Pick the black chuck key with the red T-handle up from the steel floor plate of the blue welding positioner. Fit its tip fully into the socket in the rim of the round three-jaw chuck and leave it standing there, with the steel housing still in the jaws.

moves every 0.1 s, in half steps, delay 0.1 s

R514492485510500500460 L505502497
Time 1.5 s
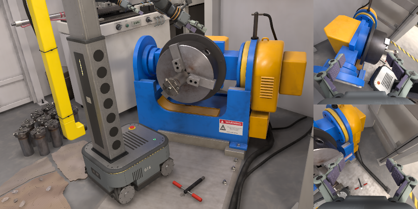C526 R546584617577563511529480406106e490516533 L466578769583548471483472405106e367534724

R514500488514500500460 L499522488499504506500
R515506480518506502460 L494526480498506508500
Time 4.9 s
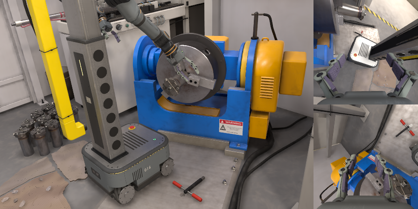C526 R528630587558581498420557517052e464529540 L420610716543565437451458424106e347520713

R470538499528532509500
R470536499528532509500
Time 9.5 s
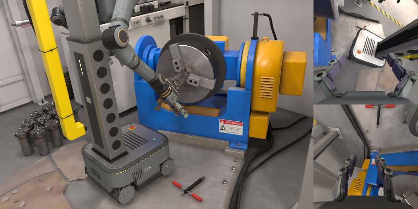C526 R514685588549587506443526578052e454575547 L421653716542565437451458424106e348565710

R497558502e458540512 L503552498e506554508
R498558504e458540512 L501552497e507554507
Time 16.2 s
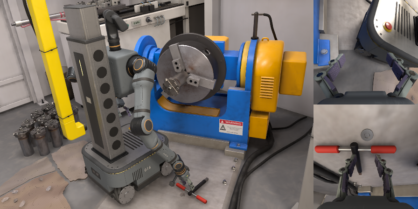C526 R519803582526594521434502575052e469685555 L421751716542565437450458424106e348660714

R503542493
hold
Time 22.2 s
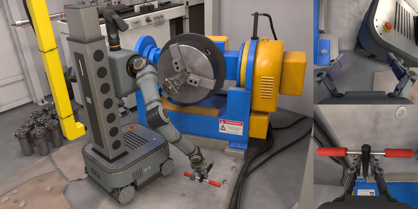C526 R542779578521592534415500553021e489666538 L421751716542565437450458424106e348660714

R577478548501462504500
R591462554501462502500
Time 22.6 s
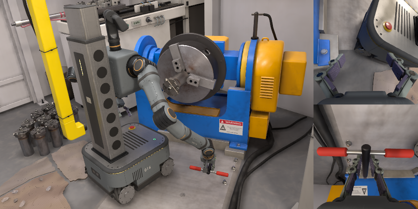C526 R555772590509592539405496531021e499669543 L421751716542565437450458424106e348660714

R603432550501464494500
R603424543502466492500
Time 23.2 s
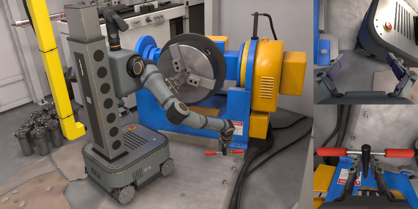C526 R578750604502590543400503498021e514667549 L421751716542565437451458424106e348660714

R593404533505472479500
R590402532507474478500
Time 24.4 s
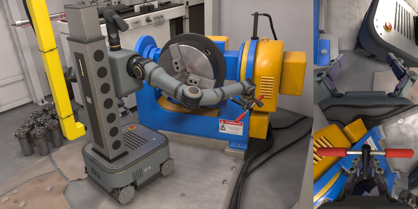C526 R611695623518580558425549455021e529652554 L421751716542565437451458424106e348660714

R543384534511476463500
R536388534511476463500
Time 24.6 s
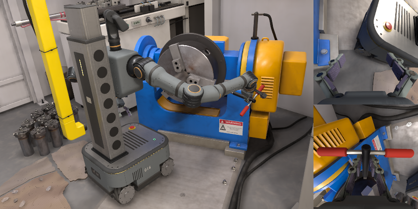C526 R615682627523575562438560450021e532649554 L421751716542565437451458424106e348660714

R531390534511478463500
R528390537511478463500
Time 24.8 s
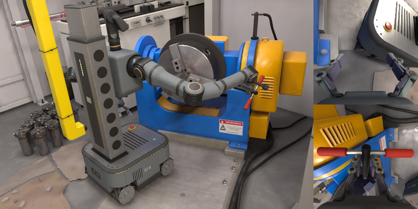C526 R617674629525571565446567448021e532648554 L421751716542565437451458424106e348660714

R523392537511478463500
R517396539511478463500
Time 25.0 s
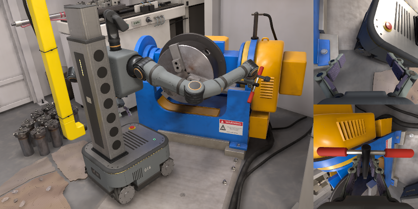C526 R619665633529566569458574447021e533646555 L421751716542565437451458424106e348660714

R512400538510478462500
R506402540510478462500
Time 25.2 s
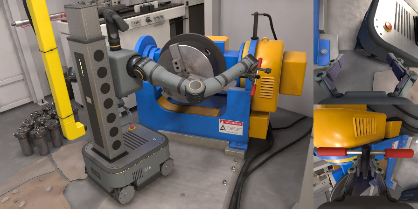C526 R620656636531561573471579446021e535646557 L421751716542565437451458424106e348660714

R500404542510478462500
R493410546511478463500
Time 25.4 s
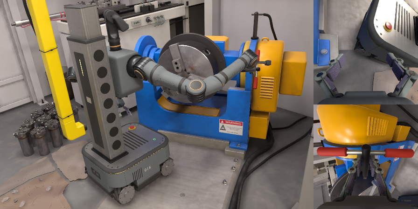C526 R620644641533554577488584447021e536646559 L421751716542565437451458424106e348660714

R488414550511478463500
R483416556509476464500
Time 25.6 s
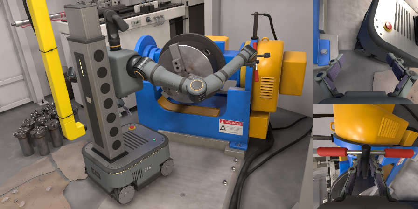C526 R620636646534548581501586449021e538647561 L421751716542565437451458424106e348660714

R476418560508476463500
R470420565507474464500
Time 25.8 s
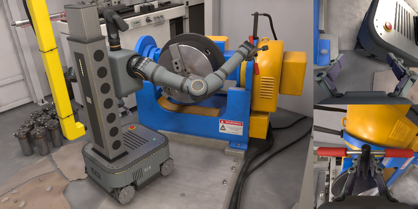C526 R618631650533544584512586451021e539647563 L421751716542565437451458424106e348660714

R463422569507474464500
R456422577505472465500
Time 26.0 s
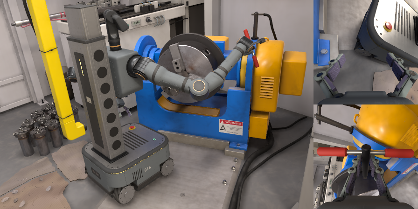C526 R616623656531539587525585453021e540649568 L421751716542565437451458424106e348660714

R451424583505472465500
R443426586503472466500
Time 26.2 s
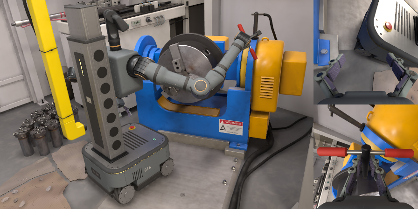C526 R611614665527534590542580457021e544650577 L421751716542565437451458424106e348660714

R440432585502474467500
R442440574499478474500
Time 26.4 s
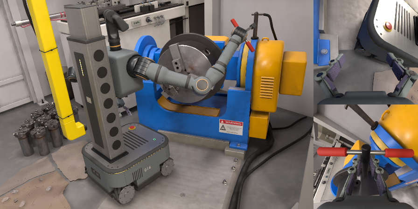C526 R607609671524532592551577460021e545651581 L421751716542565437451458424106e348660714

R450452561498482480500
R460464545500486486500
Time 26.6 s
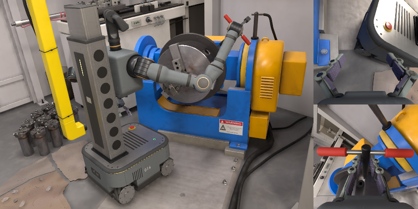C526 R602603678521531593559571463021e547650589 L421751716542565437451458424106e348660714

R470478531500490490500
R484490516501494494500
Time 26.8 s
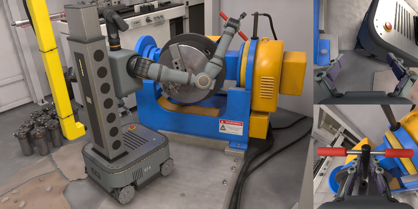C526 R598599683518531593565568465021e548649597 L421751716542565437451458424106e348660714

hold
hold
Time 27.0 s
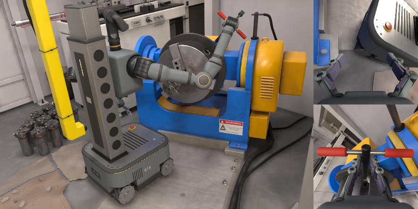C526 R597599684518531594565567466021e548649597 L421751716542565437451458424106e348660714

hold
hold
hold
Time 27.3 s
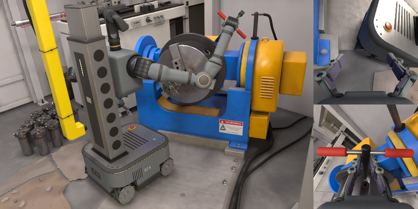C526 R597599684518530594565567466021e548649598 L421751716542565437451458424106e348660714

hold
R497504499
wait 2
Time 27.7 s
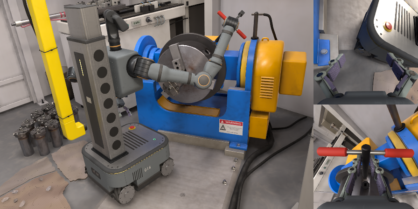C526 R596599684518530594565567466021e548649598 L421751716542565437451458424106e348660714

hold
hold
R489518495
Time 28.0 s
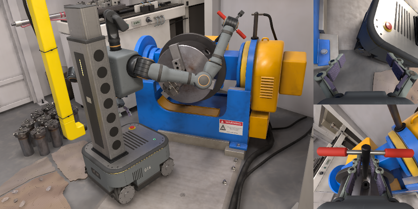C526 R596599684518530594565567466021e548649598 L421751716542565437451458424106e348660714

R480530492503498501500
R470544489
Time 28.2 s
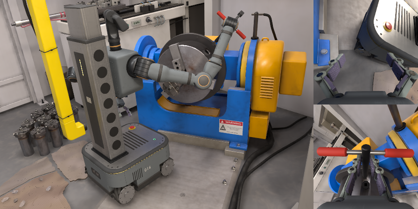C526 R596600684518530594565567466021e548650597 L421751716542565437451458424106e348660714

R468546486501496502500
R469544487
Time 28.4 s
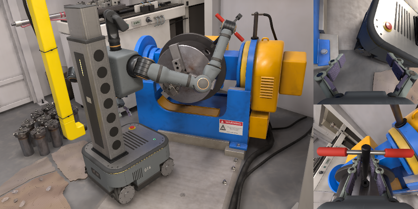C526 R593603683518529594565568466021e547652593 L421751716542565437451458424106e348660714

R475534488501496502500
R484522491
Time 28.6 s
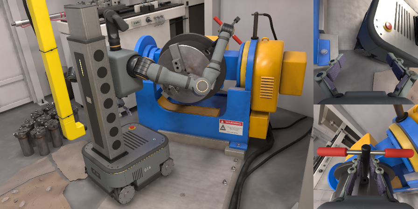C526 R590607682517530594565568467021e545655586 L421751716542565437451458424106e348660714

hold
R498508494
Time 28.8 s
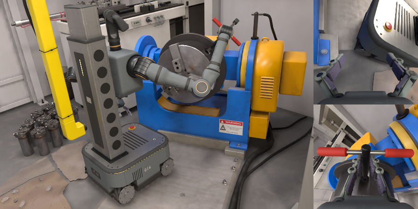C526 R589608682517529594565568467021e544655584 L421751716542565437451458424106e348660714

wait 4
R498504497
R498502497
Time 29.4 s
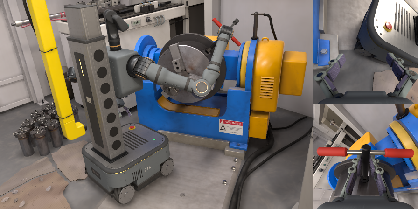C526 R589608682516530594565568467021e544655585 L421751716542565437451458424106e348660714

hold
hold
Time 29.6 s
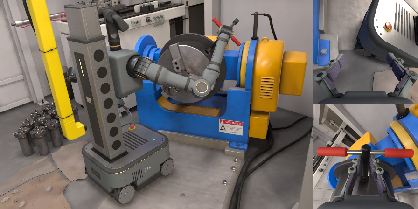C526 R589608682516530594565568467021e544655585 L421751716542565437451458424106e348660714

hold
R497510495
R492514496502500499500
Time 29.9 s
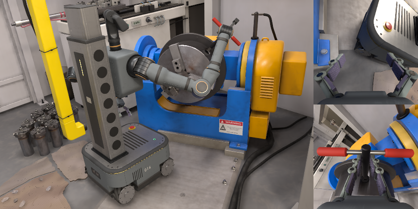C526 R589607682516530594565568467021e544655585 L421751716542565437451458424106e348660714

R491516497
R491516497
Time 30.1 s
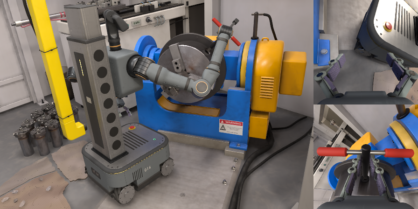C526 R588608682517529594565568467021e544655584 L421751716542565437451458424106e348660714

R492514496
R491514497
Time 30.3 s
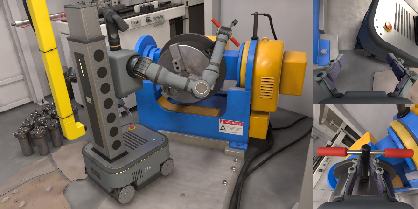C526 R588609683517529594565568467021e544656583 L421751716542565437451458424106e348660714

R491514497
R492514496
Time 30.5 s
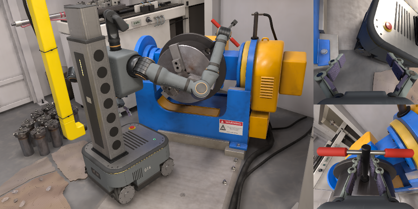C526 R587610683517529594565568467021e543656582 L421751716542565437451458424106e348660714

R494512495
R497510495
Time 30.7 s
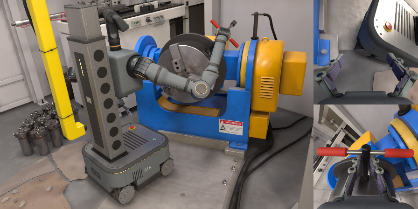C526 R586610683517529594565568467021e543656582 L421751716542565437451458424106e348660714

hold
hold
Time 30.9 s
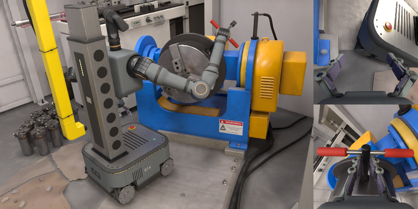C526 R586611683517529594565568467021e543657582 L421751716542565437451458424106e348660714

hold
R494512495
R491516497
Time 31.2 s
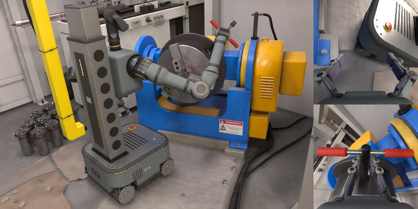C526 R586611683517529594565568467021e543657582 L421751716542565437451458424106e348660714

R486520497
R489520498
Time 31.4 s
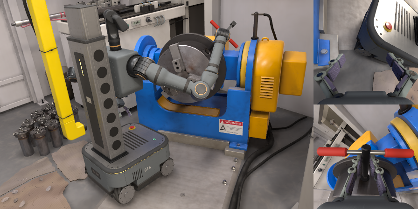C526 R585612684517529594565568467021e542657581 L421751716542565437451458424106e348660714

R491518497
R492514496
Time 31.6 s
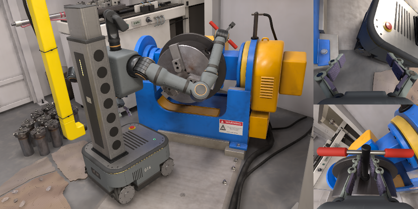C526 R584613684517529594565568467021e542658580 L421751716542565437451458424106e348660714

R494512495
hold
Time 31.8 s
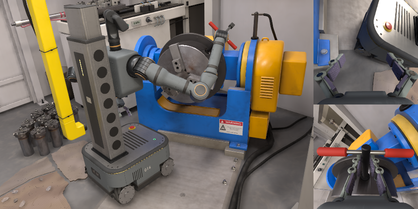C526 R584613684518529594565568467021e542658580 L421751716542565437451458424106e348660714

R497510495500498500500
hold
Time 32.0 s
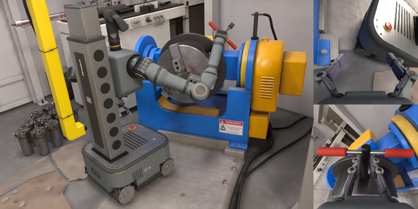C526 R584613684518529594565568467021e542658579 L421751716542565437451458424106e348660714

hold
R497512495498498501540
R497512492
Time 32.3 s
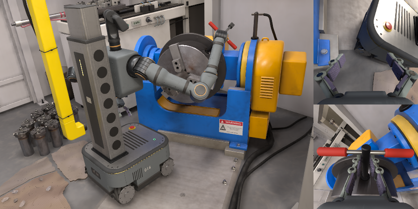C526 R584613684518529594565568467021e542658580 L421751716542565437451458424106e348660714

R496508483497500502500
R492504471494502502500
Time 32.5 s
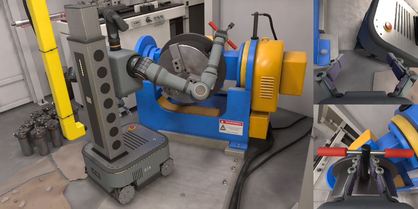C526 R584613684518529594565568466021e542658580 L421751716542565437451458424106e348660714

R489498452491508504500
R484492435486510505500
